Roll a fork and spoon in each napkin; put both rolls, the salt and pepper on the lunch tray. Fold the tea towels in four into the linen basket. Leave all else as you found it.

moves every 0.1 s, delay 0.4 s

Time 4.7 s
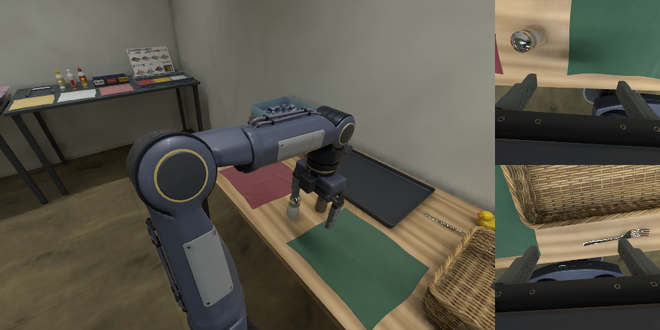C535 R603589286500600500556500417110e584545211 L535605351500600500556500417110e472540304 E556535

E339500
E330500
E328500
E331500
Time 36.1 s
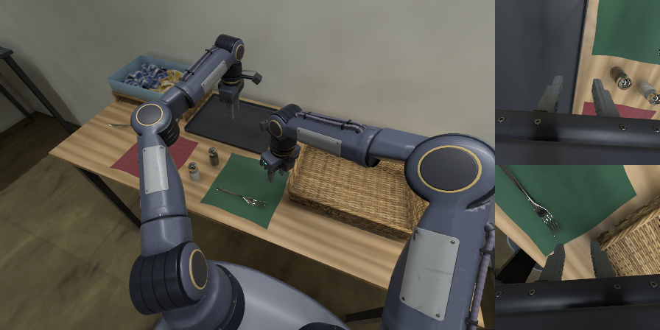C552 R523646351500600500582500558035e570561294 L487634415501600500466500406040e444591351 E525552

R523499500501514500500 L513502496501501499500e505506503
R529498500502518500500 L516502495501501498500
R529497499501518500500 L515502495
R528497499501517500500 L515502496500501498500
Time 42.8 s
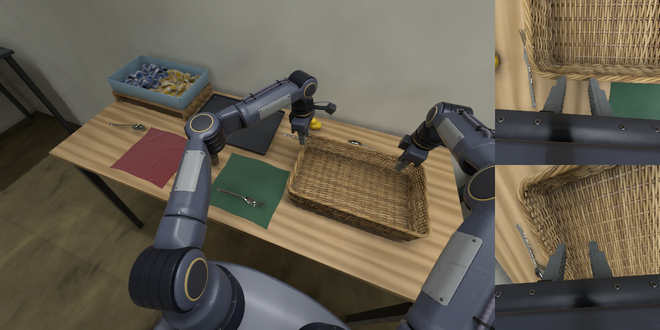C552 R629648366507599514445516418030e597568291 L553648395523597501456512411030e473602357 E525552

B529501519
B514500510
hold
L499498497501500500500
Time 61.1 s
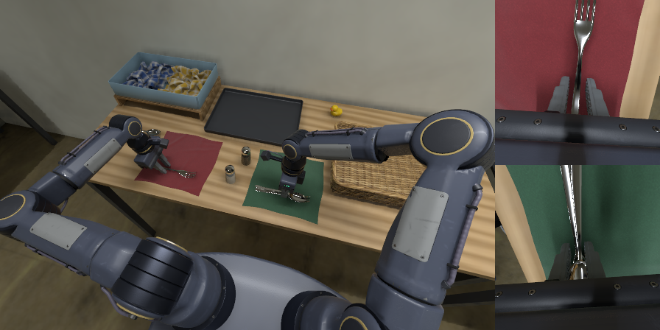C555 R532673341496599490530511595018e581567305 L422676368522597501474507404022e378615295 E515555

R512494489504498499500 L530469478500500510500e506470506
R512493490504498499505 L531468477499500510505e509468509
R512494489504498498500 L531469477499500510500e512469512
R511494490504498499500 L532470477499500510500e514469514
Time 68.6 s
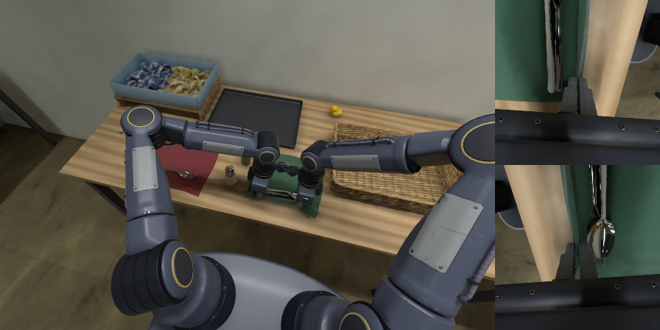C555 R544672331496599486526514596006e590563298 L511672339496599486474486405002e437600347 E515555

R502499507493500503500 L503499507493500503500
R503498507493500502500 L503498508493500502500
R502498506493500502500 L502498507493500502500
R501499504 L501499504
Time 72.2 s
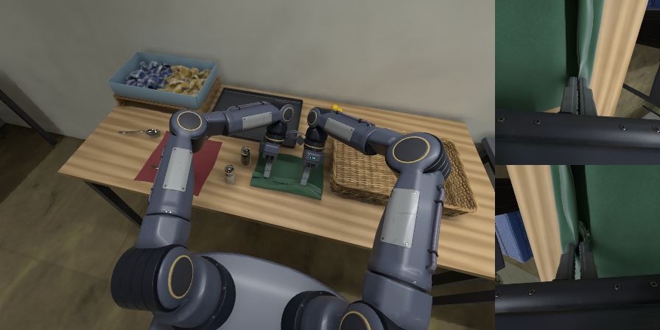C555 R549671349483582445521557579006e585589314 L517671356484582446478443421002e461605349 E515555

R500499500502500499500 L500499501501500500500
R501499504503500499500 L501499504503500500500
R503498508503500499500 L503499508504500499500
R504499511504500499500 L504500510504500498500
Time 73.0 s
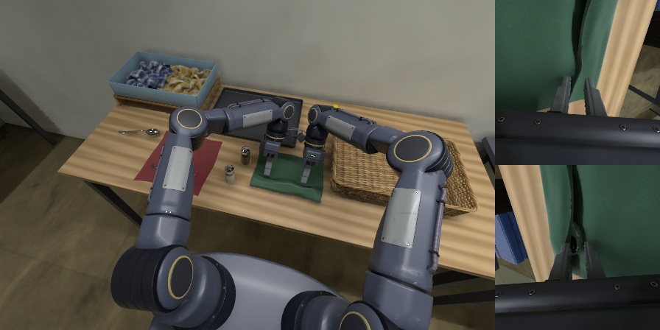C555 R550670353485586451522551583018e585588314 L518670360485586451477449417018e462603349 E515555

R503494508505500498500 L503494508505500498508
R503492507506500499500 L502492507506500498500
R502492507506500499504 L502492507506500499500
R502492507506500498500 L502492507506500498500
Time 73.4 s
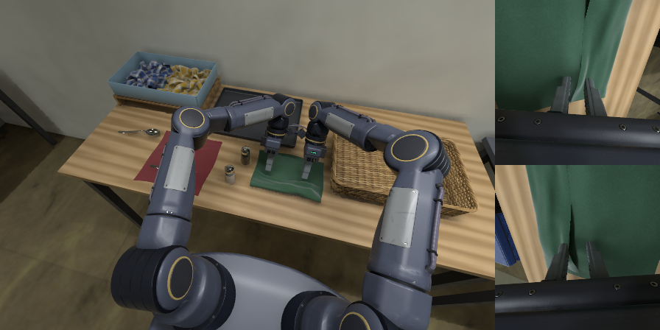C555 R552670357487589456523546586024e584588314 L520670365487589456476454414024e463602349 E515555

R502492508505500498500 L503492507506500498504
R502492508505500498500 L502492507506500498500
R502493507505500498500 L502493506505500499500
R501495503504500499500 L501495504503500499500
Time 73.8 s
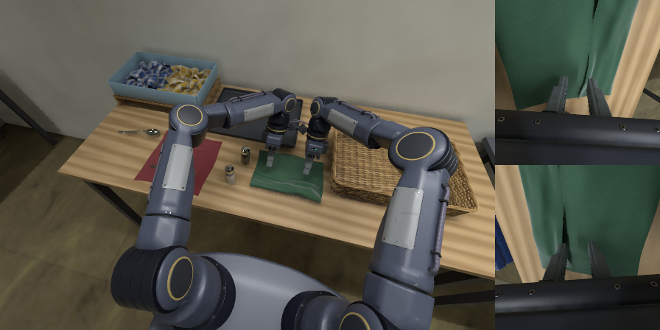C555 R553667361489593464524538590028e584584313 L521667369489593464475462411026e462598349 E515555

R500498500502500500505
R500499499 L500499499
hold
hold
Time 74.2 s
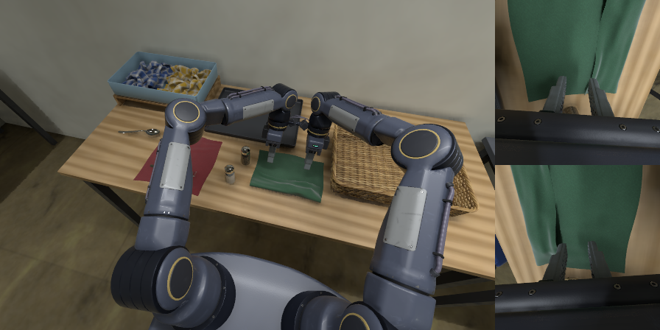C555 R554664364491595470525532592028e583582312 L522664371491595470475469408030e461596348 E515555

R500499499500500500497
hold
hold
hold
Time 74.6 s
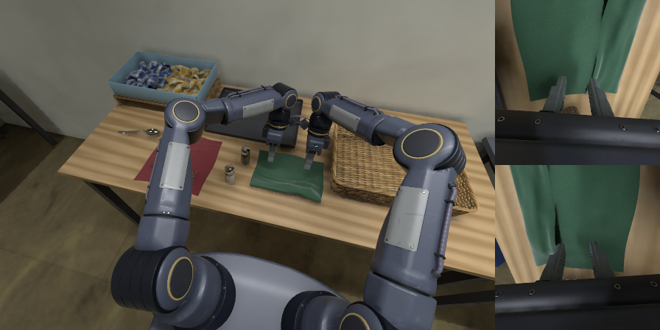C555 R554664364491595471525531592033e584581312 L522664372491595471475469408030e461595348 E515555

R501499507506500498500 L502499507506500498500e498500501
R502498515511500497500 L505498514511500497500e495497500
R502497518513500496500e501493497 L505497516513500496500
R503497518514500496500 L506497517514500496500
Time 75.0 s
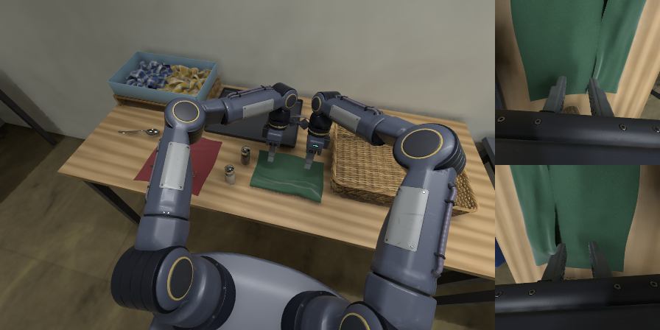C555 R554664364491595470525531592030e584581312 L522664372491595470475469408030e461595348 E515555

R503497518514500496500 L506497518514500496500
R503496517513500496500 L506496516513500496500
R501498510508500498500 L503498509508500497500
L501498503
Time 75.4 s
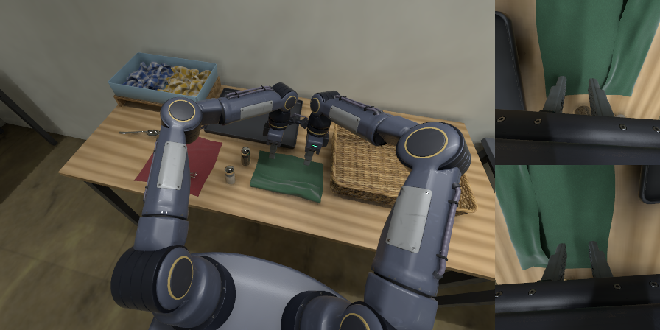C555 R555665371496599488526513596030e584578310 L524665379496599488473487404030e459594348 E515555

hold
hold
R500499499
hold
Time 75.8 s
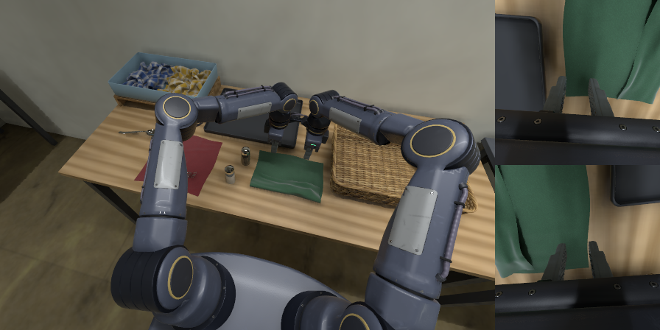C555 R556664376500600500526500597030e584576309 L526664383500600500473500404030e457592347 E515555

L499500499
hold
hold
L500500498
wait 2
R500510499500500500503 L500510499500500500503
R501521498 L500521498
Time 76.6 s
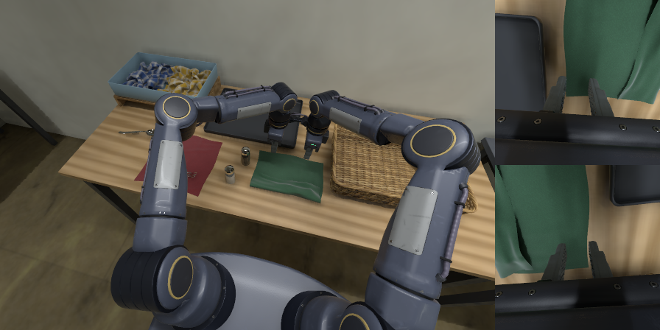C555 R556664376500600500526500597030e584576309 L526664383500600500473500404030e457592347 E515555

R502527498 L500526498
R501524498 L501523498
R500516499501500500495 L500517498501500500495
R499509499 L500510499
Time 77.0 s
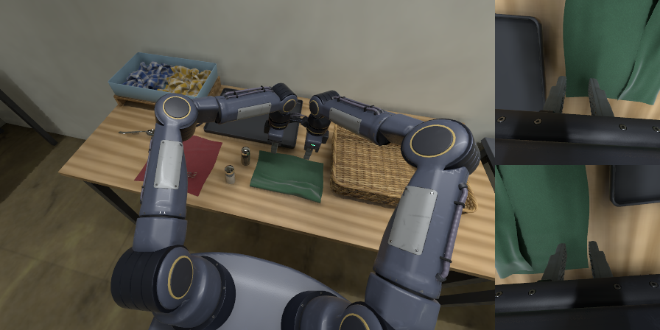C555 R556667376500600500526500597030e584578310 L526667383500600500473500404030e458594348 E515555

R500506499 L499506499
R500505499500500500505 L499505499500500500505
R500503499 Le501507501
hold
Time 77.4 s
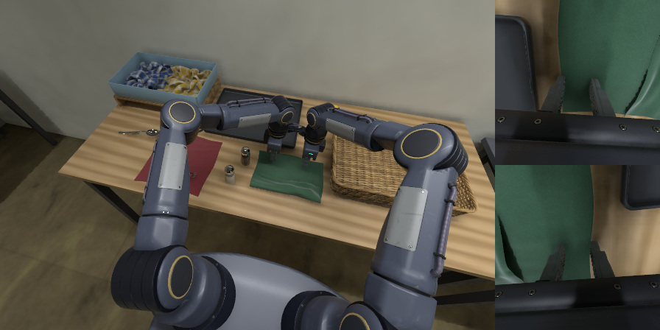C555 R556676376500600500526500597033e584581312 L526676383500600501473501404033e458597348 E515555

hold
hold
hold
hold
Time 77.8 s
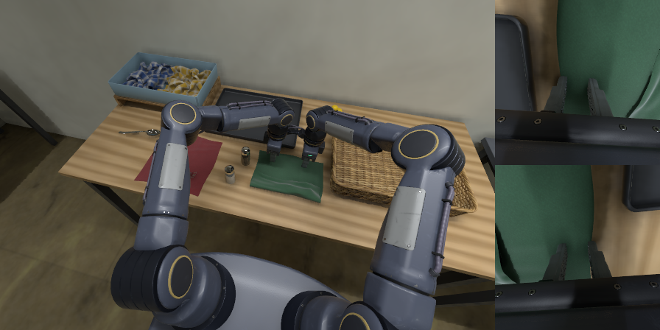C555 R556677376500600500526500597028e584582312 L526677383500600501473501404028e458598349 E515555

R500501499500500500490 L500501499500500500490
R500501499500500500490 L500501499500500500490
R499501499500500500490 L500501499500500500490
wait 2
R500501499500500500504
L500501499500500500504
hold
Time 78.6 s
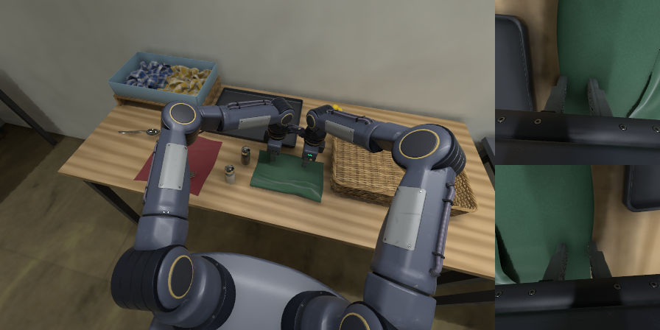C555 R556677376500600500526500597018e584582312 L526677383500600501473501404019e458598349 E515555

R500501498500500500493 L499501498500500500497
R500501496500500500490 L499501497
R499501495500500500490 L498501496500500500490
R499501495499500500490 L498501495500500500490
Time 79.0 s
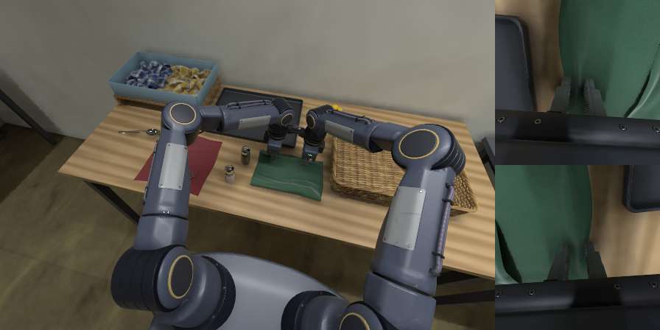C555 R556677376500600500526500597022e584582312 L526677383500600501473501404018e458598349 E515555

R499501495499500500493 L498501495500500500490
R499501495500500500500 L498501496500500500494
R499501495500500500494 L499501496499500501494
R499501496 L499501496499500501494
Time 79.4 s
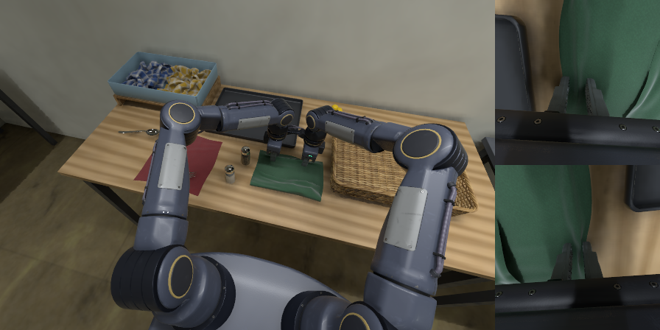C555 R556677375500600500526500597012e584581312 L526677382500600501473501404015e458598349 E515555

R499501496 L499501496500500500500
L498501497500500500495
hold
R500501497500500500490 L499501498
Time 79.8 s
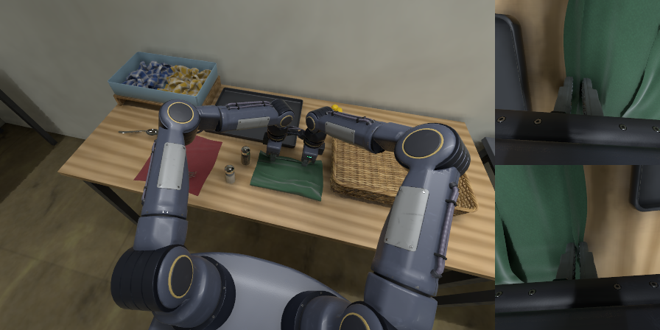C555 R555677374500600500526500597005e584580311 L525677381500600500473500404003e457597349 E515555

hold
R500501498
hold
R500498498 L499498498500500500500
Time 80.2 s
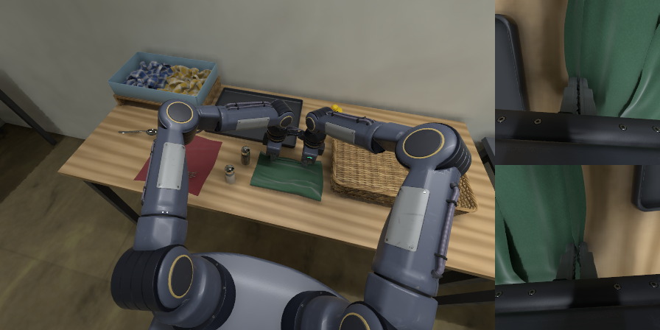C555 R555677374500600500526500597002e584580311 L525677380500600500473500404001e457597349 E515555

R499493496501500499500 L499493496501500500500
R499488495502500499500 L499488495502500499500
R499485495503500499500 L498485494503500499500
R498484493503500499500 L497484492503500499500
R496482489503500499500 L496482488504500499500
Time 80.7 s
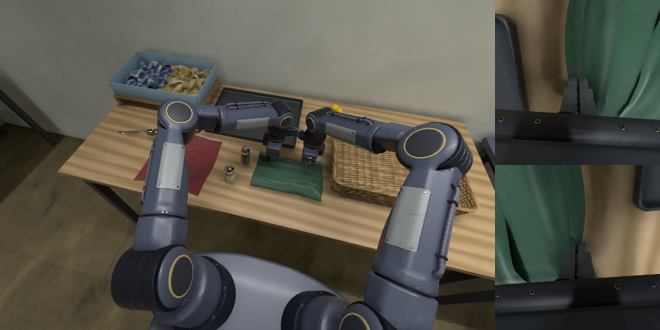C555 R555676373500600501526499597002e584578310 L525676379500600501473501404001e456596348 E515555

R495480485504500499500 L495480485504500499500e487485496
R496480485505500499500 L495481485504500499500
R496483484504500499500 L495484485504500499500
R496488484504500498500e502487488 L495488485504500499500
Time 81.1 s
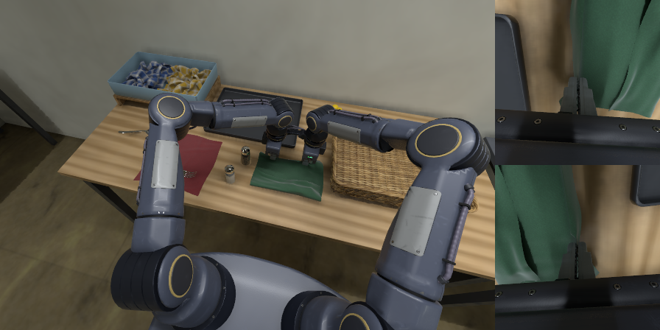C555 R554669370502600505526495596002e585571306 L524669376502600506473506404001e452589346 E515555

R496490484504500498500e501487488 L495491484504500499500
R496492484504500499500 L495492484505500499500
R495492485504500499500 L496492485505500499500
R495492485504500498500 L496491485504500498500
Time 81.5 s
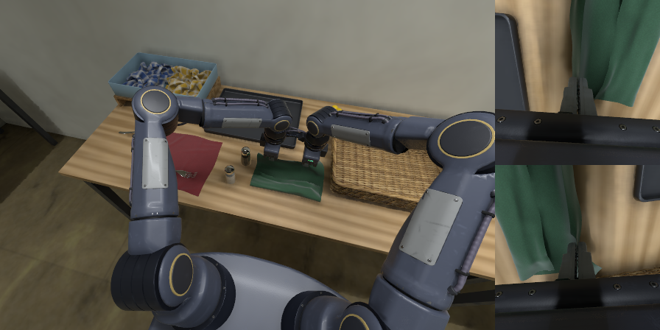C555 R552663364504599512526487596002e586563300 L522663370504599512473513404001e447583344 E515555

R496493484505500498500 L495493484504500498500
R495496483505500499500 L495497483504500499500
R495499482504500499500 L495499482504500499500
R495500483504500499500 L495499483505500499500e495494496
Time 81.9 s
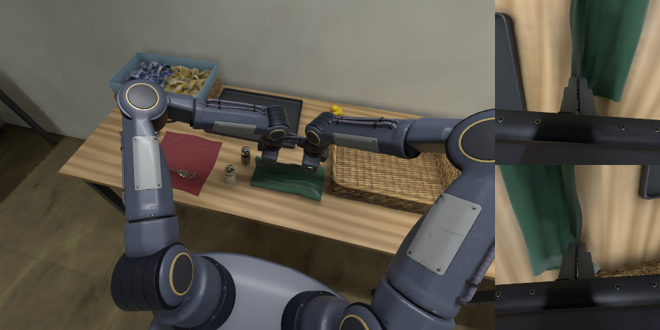C555 R550659358506598518526481595002e584556295 L520660364506598519474520406001e443577341 E515555

R495500482505500499500 L495499483505500499500
R495500482505500498500 L495499482504500499500
R495502482505500498500 L495502481505500498500
R494506481505500498500 L494507481506500498500
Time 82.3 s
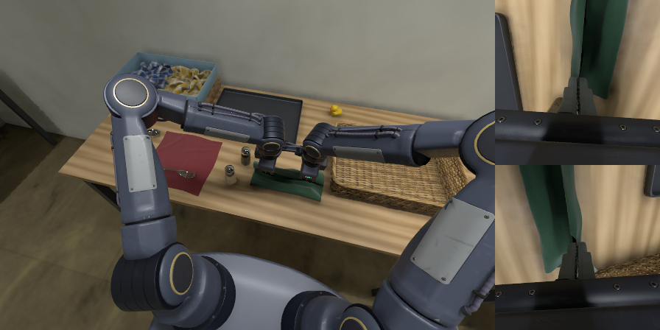C555 R548659351507597525525474593002e582551290 L518659357508596525474526407001e441573339 E515555

R494510480506500498500 L494510480506500498500
R495512480507500498500 L494511480506500498500
R495512482506500498500 L495512482506500498500
R496513485505500498500 L496513485506500499500
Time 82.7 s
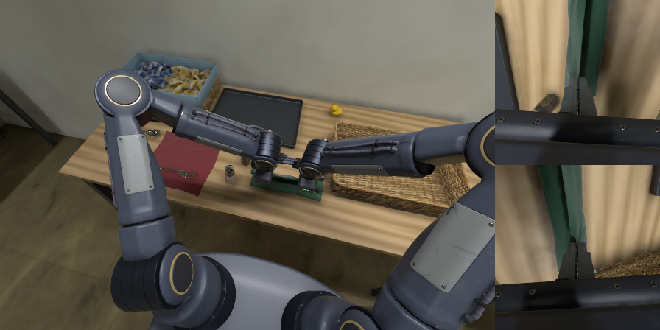C555 R547660344510595531525467591002e579548288 L516660351510594532475533409001e440571337 E515555

R497514487505500499500 L496514487505500499500e508512508
R497514488505500499500 L496514488504500499500
R498510491504501499500 L497510491503500499500
R499504495 L499504495
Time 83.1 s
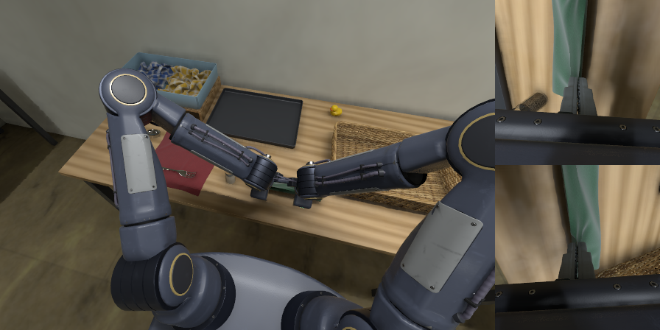C555 R544665337512591540523459588002e572545288 L514665343512591540476542412001e442570337 E515555

L500501498501500500500
R500500499
hold
hold
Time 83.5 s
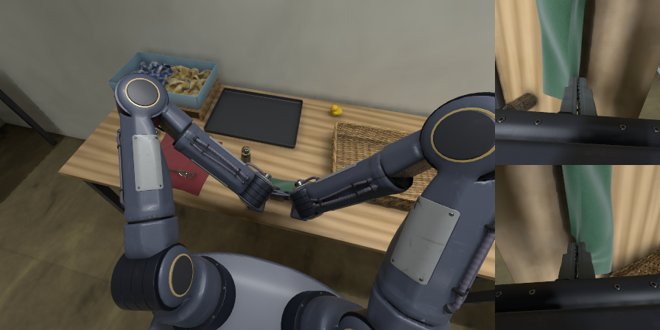C555 R543670333514588545523453585002e568548293 L513670339514588545477547415001e446575340 E515555

hold
hold
hold
R500501497 L499500497
R499502495 L498502495
